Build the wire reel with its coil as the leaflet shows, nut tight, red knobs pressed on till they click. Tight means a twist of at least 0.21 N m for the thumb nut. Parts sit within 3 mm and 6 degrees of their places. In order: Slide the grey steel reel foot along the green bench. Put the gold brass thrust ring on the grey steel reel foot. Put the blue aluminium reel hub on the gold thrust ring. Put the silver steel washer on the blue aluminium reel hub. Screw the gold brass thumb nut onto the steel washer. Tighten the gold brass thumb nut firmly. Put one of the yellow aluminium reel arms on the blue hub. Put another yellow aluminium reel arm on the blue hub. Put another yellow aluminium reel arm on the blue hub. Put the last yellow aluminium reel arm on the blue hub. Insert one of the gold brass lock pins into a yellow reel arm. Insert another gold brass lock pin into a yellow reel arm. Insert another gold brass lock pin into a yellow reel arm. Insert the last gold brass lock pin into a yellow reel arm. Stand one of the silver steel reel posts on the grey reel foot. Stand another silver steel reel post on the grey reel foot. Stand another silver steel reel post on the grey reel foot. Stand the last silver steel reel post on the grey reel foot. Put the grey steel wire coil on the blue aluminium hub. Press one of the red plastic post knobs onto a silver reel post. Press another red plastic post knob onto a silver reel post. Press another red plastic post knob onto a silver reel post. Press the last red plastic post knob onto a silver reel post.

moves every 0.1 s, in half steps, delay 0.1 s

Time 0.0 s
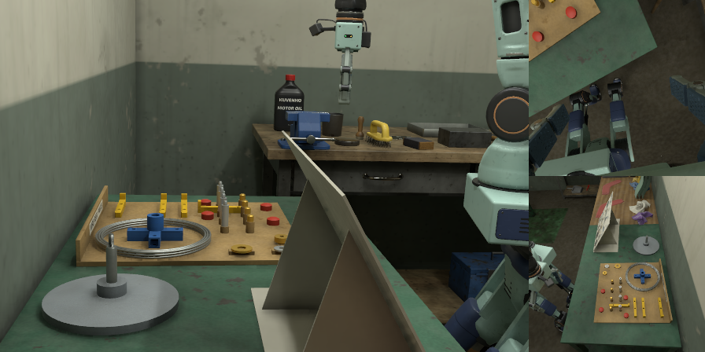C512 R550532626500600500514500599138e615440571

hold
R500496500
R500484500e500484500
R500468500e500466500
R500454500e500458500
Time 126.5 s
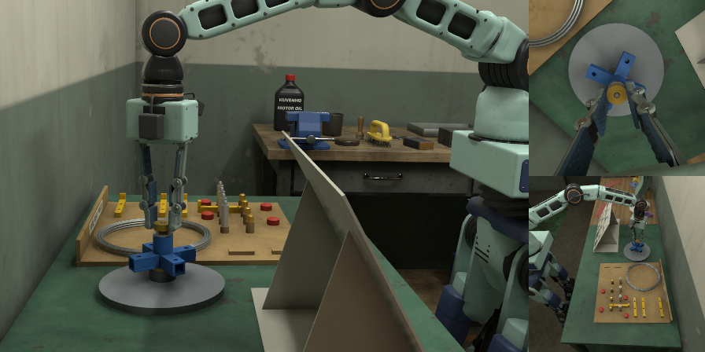C512 R462567490501600499594499467027e543475515

R502500501500580500500
R502500501501578498500
R500500500501560498500
R500500500500530500500
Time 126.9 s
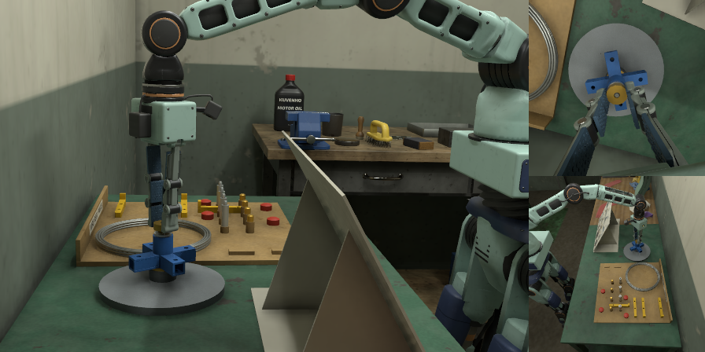C512 R463568490500600499561499420027e544475513

hold
hold
R500500500500500500515
hold
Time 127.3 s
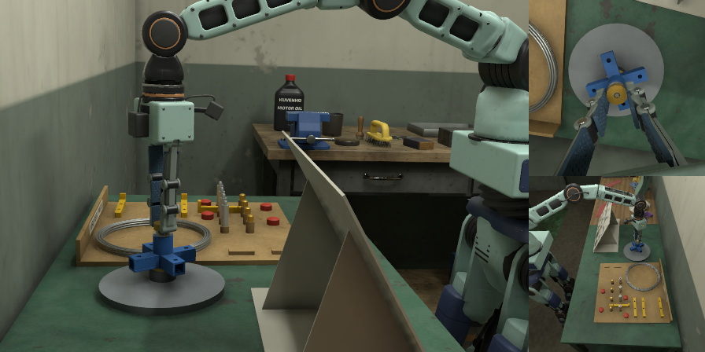C512 R463568490500600499554499416027e544475512

hold
hold
hold
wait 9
R500500500500486500500
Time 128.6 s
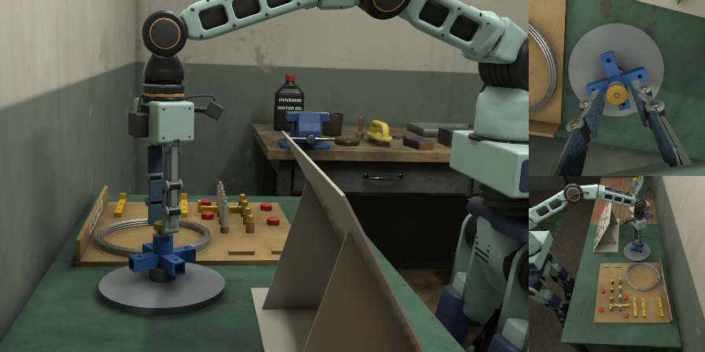C512 R463568490500600499554499416042e544475512

R500500500500462500500
R500500500500444500500
R500500500500438500500
R500500500500438500500
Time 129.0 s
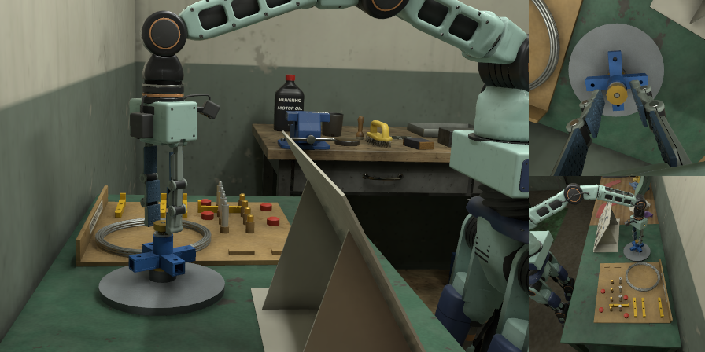C512 R463568490500600499577499436042e544475513

R500500500500440500500
R500500500500438500500
R500500500498438499500
R501500498498440499500
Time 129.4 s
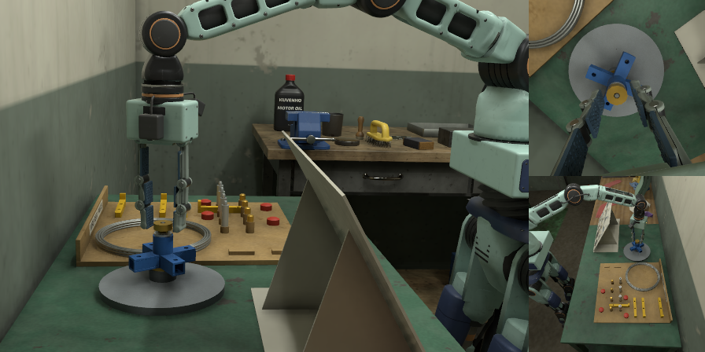C512 R462568490501600499598499478042e543475515

R500500500500440500500
R500500500500440500500
R500500500500438500500
R500500500500438500500
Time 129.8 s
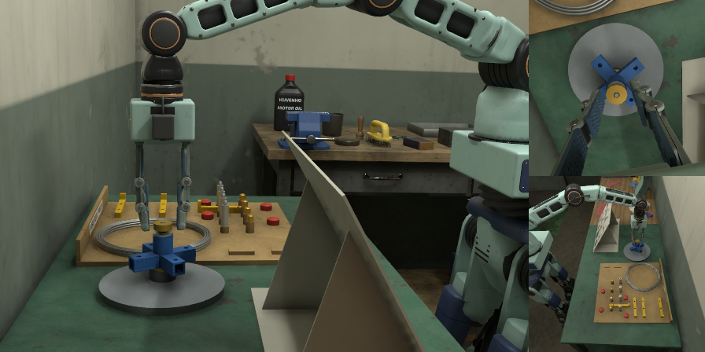C512 R462568490501600499597499524042e542475517

R500500500500440500500
R499500502500440500500
R500500500500438500500
R500500500500440500500
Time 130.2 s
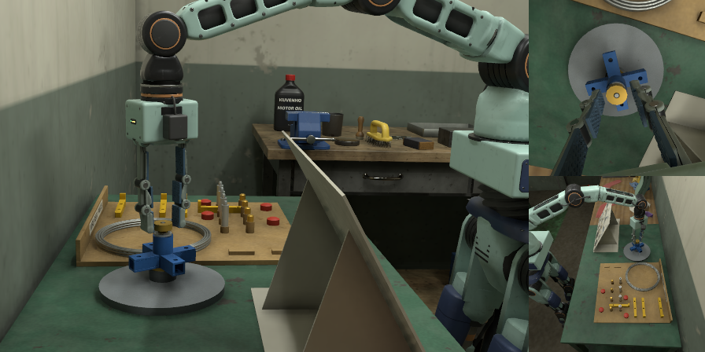C512 R462568490501600500576499565042e542475518

R500500500500440500500
R500500500500440500500
R500500500500440500500
R501500498501440498500
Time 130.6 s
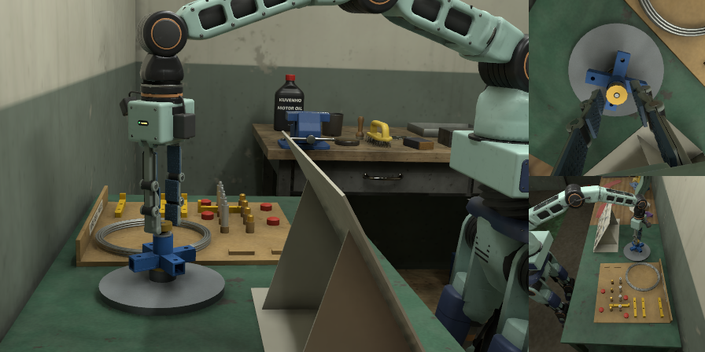C512 R462567490501600501539499592042e541475520

R500500500501438498500
R500500500498438499500
R500500500498440499500
R499500502500440500500
